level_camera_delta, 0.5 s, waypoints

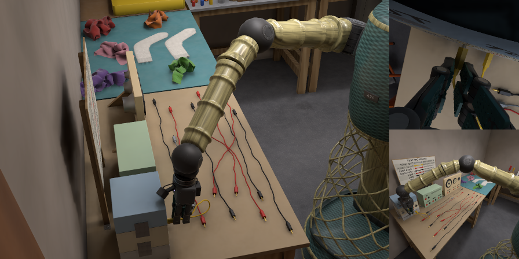R -77 1085 1028, -12 99 -1, -21 -1 98, 12. Base. Camera 1193, -2 59 81, 100 3 0

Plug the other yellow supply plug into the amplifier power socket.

R489500498498500506488 B500500500
